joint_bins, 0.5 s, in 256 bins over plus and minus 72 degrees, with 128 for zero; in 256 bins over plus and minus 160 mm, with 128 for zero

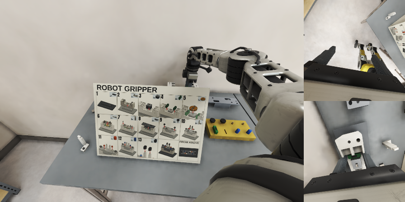R joints 82 51 -98 35 -81 78 -71, 513 -544 84, 0 0 -100, -81 59 0, 46. L joints 149 72 -115 121 122 -108 51, 299 300 363, 0 0 -100, 0 -100 0, 110. Torso joints 477. Base. Head -31 41. Camera 112 -44 508, 64 -39 -66, -52 -85 0

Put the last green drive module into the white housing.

142 146 127 160 122 136 171 106 128 128 128 128 128 128 128 255 128 128 128 128 128 128
